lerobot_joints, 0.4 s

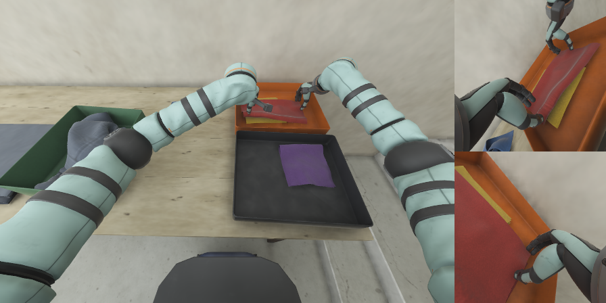R joints 74 48 -36 58 74 -74 38, 742 -307 825, 0 0 -100, 100 3 0, 43, tips 13 11 105, 18 67 106, 3 68 105. L joints 86 17 -49 75 56 -86 71, 655 -86 877, 16 -6 -98, -92 34 -17, 26, tips 13 -20 104, 18 -59 105, 3 -58 105. Torso joints 139. Base. Head 0 40. Camera 214 -1 1238, 56 0 -83, 0 -100 0
{"right_j1.pos": 74.2, "right_j2.pos": 47.6, "right_j3.pos": -36.1, "right_j4.pos": 58.3, "right_j5.pos": 73.9, "right_j6.pos": -74.5, "right_j7.pos": 38.2, "right_grip.pos": 54, "right_thumb_x.pos": 12.9, "right_thumb_y.pos": 11.4, "right_thumb_z.pos": 104.6, "right_index_x.pos": 17.9, "right_index_y.pos": 67.5, "right_index_z.pos": 105.5, "right_middle_x.pos": 3.2, "right_middle_y.pos": 67.6, "right_middle_z.pos": 105.4, "left_j1.pos": 86.4, "left_j2.pos": 17.3, "left_j3.pos": -49.2, "left_j4.pos": 75.1, "left_j5.pos": 56.2, "left_j6.pos": -86.0, "left_j7.pos": 71.3, "left_grip.pos": 32, "left_thumb_x.pos": 12.8, "left_thumb_y.pos": -19.8, "left_thumb_z.pos": 104.3, "left_index_x.pos": 17.7, "left_index_y.pos": -58.6, "left_index_z.pos": 104.9, "left_middle_x.pos": 3.0, "left_middle_y.pos": -58.5, "left_middle_z.pos": 105.3, "t1.pos": 139.5, "forward.pos": 0.0, "left.pos": 0.0, "turn_left.pos": 0.0, "pan.pos": 0.0, "tilt.pos": 40.0}

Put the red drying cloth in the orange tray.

{"right_j1.pos": 73.8, "right_j2.pos": 47.2, "right_j3.pos": -36.3, "right_j4.pos": 57.8, "right_j5.pos": 73.2, "right_j6.pos": -73.5, "right_j7.pos": 37.8, "right_grip.pos": 55, "right_thumb_x.pos": 13.0, "right_thumb_y.pos": 11.2, "right_thumb_z.pos": 104.6, "right_index_x.pos": 17.8, "right_index_y.pos": 68.0, "right_index_z.pos": 105.4, "right_middle_x.pos": 3.3, "right_middle_y.pos": 68.1, "right_middle_z.pos": 105.3, "left_j1.pos": 86.4, "left_j2.pos": 17.3, "left_j3.pos": -49.2, "left_j4.pos": 75.0, "left_j5.pos": 56.2, "left_j6.pos": -86.0, "left_j7.pos": 71.3, "left_grip.pos": 33, "left_thumb_x.pos": 12.6, "left_thumb_y.pos": -18.9, "left_thumb_z.pos": 104.7, "left_index_x.pos": 17.6, "left_index_y.pos": -58.7, "left_index_z.pos": 104.9, "left_middle_x.pos": 3.1, "left_middle_y.pos": -57.9, "left_middle_z.pos": 105.3, "t1.pos": 139.4, "forward.pos": -0.1, "left.pos": 0.0, "turn_left.pos": 0.0, "pan.pos": 0.0, "tilt.pos": 40.0}
